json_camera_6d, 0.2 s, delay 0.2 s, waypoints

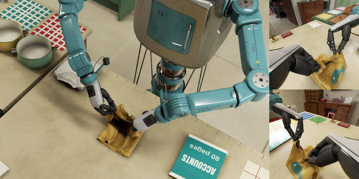R -81 70 1562, 59 45 66, -10 86 -50, 0, tips 14 38 125, 21 51 126, 3 50 125. L 10 116 1523, -22 9 97, 80 -56 23, 0, tips 13 -46 123, 21 -46 124, 3 -52 127. Base. Camera 2166, 9 -63 -77
{"right": {"position": [-0.081, 0.070, 1.562], "rotation": [0.798, -0.227, -0.559, -0.103, 0.861, -0.497], "gripper": 0.000, "thumb": [0.014, 0.038, 0.125], "index": [0.021, 0.051, 0.126], "middle": [0.003, 0.050, 0.125]}, "left": {"position": [0.010, 0.116, 1.523], "rotation": [-0.562, -0.825, -0.055, 0.796, -0.558, 0.233], "gripper": 0.000, "thumb": [0.013, -0.046, 0.123], "index": [0.021, -0.046, 0.124], "middle": [0.003, -0.052, 0.127]}, "base": [0.000, 0.000, 0.000]}

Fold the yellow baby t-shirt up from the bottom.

{"right": {"position": [-0.092, 0.091, 1.563], "rotation": [0.636, -0.134, -0.760, -0.259, 0.891, -0.374], "gripper": 0.001, "thumb": [0.019, 0.074, 0.107], "index": [0.018, 0.028, 0.114], "middle": [0.005, 0.040, 0.119]}, "left": {"position": [-0.002, 0.140, 1.528], "rotation": [-0.646, -0.729, -0.228, 0.707, -0.683, 0.181], "gripper": 0.000, "thumb": [0.019, -0.074, 0.108], "index": [0.018, -0.026, 0.113], "middle": [0.005, -0.037, 0.119]}, "base": [0.000, 0.000, 0.000]}
